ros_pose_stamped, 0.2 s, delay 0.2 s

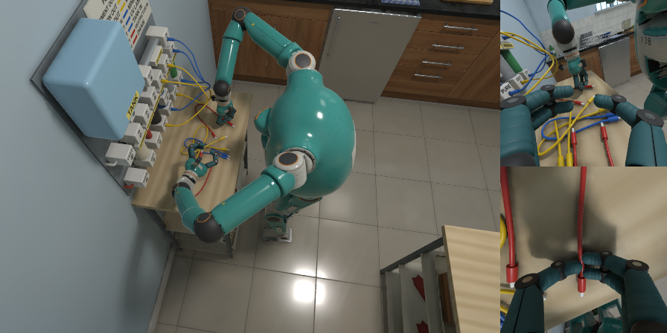R 353 -171 856, -1 -3 -100, -50 -87 3, 0, tips 0 -10 130, 12 6 131, -12 6 131. L 376 74 989, -21 -97 -12, -91 24 -33, 26, tips 0 22 130, 12 -21 130, -12 -21 130. Base. Camera 94 749 2109, 7 -48 -88, -99 -15 0
right_pose: {position: {x: 0.3530, y: -0.1714, z: 0.8559}, orientation: {x: 0.966, y: -0.259, z: -0.003, w: 0.016}}
right_gripper: {position: 0.0000}
right_thumb: {thumb_x: 0.0000, thumb_y: -0.0104, thumb_z: 0.1305}
right_index: {index_x: 0.0115, index_y: 0.0059, index_z: 0.1313}
right_middle: {middle_x: -0.0115, middle_y: 0.0060, middle_z: 0.1309}
left_pose: {position: {x: 0.3758, y: 0.0744, z: 0.9886}, orientation: {x: 0.363, y: -0.656, z: 0.497, w: 0.437}}
left_gripper: {position: 0.0260}
left_thumb: {thumb_x: 0.0000, thumb_y: 0.0221, thumb_z: 0.1296}
left_index: {index_x: 0.0115, index_y: -0.0209, index_z: 0.1303}
left_middle: {middle_x: -0.0115, middle_y: -0.0210, middle_z: 0.1304}
base: {forward: 0.0000, left: 0.0000, turn_left: 0.000}

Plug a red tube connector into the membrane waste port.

right_pose: {position: {x: 0.3436, y: -0.1682, z: 0.8788}, orientation: {x: 0.957, y: -0.289, z: -0.003, w: 0.015}}
right_thumb: {thumb_x: 0.0000, thumb_y: -0.0026, thumb_z: 0.1257}
right_index: {index_x: 0.0115, index_y: -0.0007, index_z: 0.1277}
right_middle: {middle_x: -0.0115, middle_y: 0.0009, middle_z: 0.1274}
left_pose: {position: {x: 0.3757, y: 0.0744, z: 0.9886}, orientation: {x: 0.363, y: -0.656, z: 0.497, w: 0.437}}
left_thumb: {thumb_x: 0.0000, thumb_y: 0.0221, thumb_z: 0.1299}
left_index: {index_x: 0.0115, index_y: -0.0212, index_z: 0.1302}
left_middle: {middle_x: -0.0115, middle_y: -0.0220, middle_z: 0.1305}
